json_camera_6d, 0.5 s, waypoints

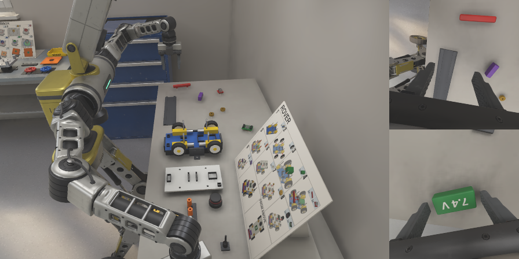R -17 385 704, 2 81 59, 90 -28 34, 88. L -117 -317 1422, 3 82 57, 100 -4 0, 66. Base. Camera 753, -3 -81 -59
{"right": {"position": [-0.017, 0.385, 0.704], "rotation": [-0.438, -0.522, 0.731, 0.898, -0.277, 0.341], "gripper": 0.088}, "left": {"position": [-0.117, -0.317, 1.422], "rotation": [-0.022, -0.572, 0.820, 0.999, -0.037, 0.001], "gripper": 0.066}, "base": [0.000, 0.000, 0.000]}

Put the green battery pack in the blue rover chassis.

{"right": {"position": [-0.017, 0.389, 0.708], "rotation": [-0.431, -0.527, 0.732, 0.902, -0.280, 0.329], "gripper": 0.048}, "left": {"position": [-0.117, -0.316, 1.422], "rotation": [-0.022, -0.572, 0.820, 0.999, -0.037, 0.001], "gripper": 0.066}, "base": [0.000, 0.000, -0.001]}
